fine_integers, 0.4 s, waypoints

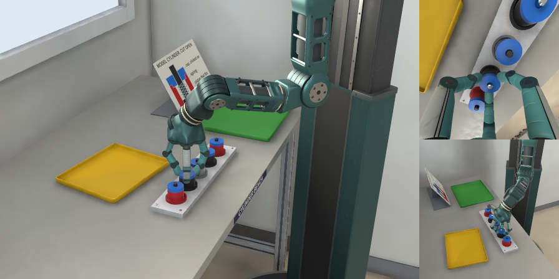R 338 -111 873, 1 -1 -100, -43 90 -1, 32, tips 0 -23 152, 22 13 152, -22 13 151. Base. Camera 1043 892 1576, -55 -71 -45, -79 61 1
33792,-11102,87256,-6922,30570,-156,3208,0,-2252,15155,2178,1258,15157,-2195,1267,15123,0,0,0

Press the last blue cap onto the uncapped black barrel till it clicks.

33757,-11084,87768,-6944,30653,12,1721,0,-317,14257,-465,-310,13671,395,-198,13674,13,6,2
